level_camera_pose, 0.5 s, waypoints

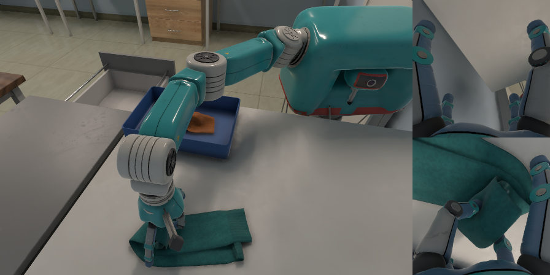R -83 480 227, 1 100 0, -94 1 34, 0, tips 0 -7 123, 75 0 122, 0 6 123, -75 0 122. L 590 285 270, 0 100 0, -100 0 -2, 126, tips 0 73 123, 73 0 123, 0 -73 123, -73 0 123. Camera 1322, 0 70 71, 100 0 0
R479620307501600500406501534000t500500500i500500500m500500500r500500500 L647571318500600500400500498126t500500500i500500500m500500500r500500500

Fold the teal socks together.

R495606306501600500401501514070t500464500i520500488m500536500r479500487 L647571317500600501400500497126
